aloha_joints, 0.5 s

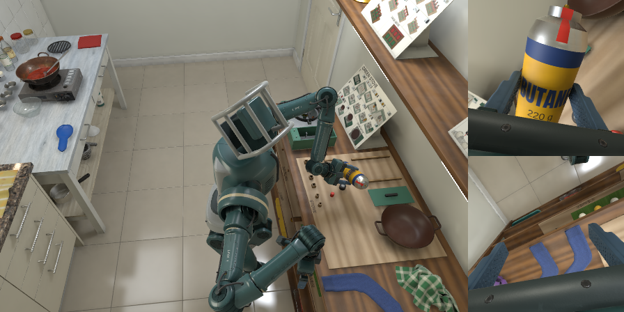R joints 43 94 -14 130 -67 110 -138, 271 -366 297, 0 0 -100, 0 100 0, 110. L joints 119 14 -145 127 -147 83 82, 497 162 170, 87 24 -42, -26 -51 -82, 65. Torso joints 432. Base. Camera 139 -852 1390, -12 65 -75, 99 16 -1
[2.073, 0.242, -2.528, 2.210, -2.569, 1.456, 1.423, 0.59, 0.758, 1.648, -0.238, 2.269, -1.173, 1.921, -2.410, 1.00, 0.432, 0.000, 0.000, 0.000]

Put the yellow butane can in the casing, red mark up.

[2.274, 0.833, -2.574, 2.371, -2.440, 1.160, 0.370, 0.52, 0.756, 1.651, -0.237, 2.269, -1.172, 1.921, -2.411, 1.00, 0.432, 0.000, 0.000, 0.000]
